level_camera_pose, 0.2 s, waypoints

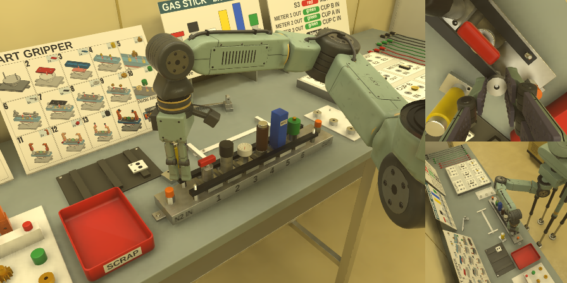R -82 449 586, 0 100 0, -16 0 -99, 22. Base. Camera 526, -2 55 84, 100 4 0
R479612397500600500484500401022 B500500500

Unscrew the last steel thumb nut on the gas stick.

R479612396500600500534500406013
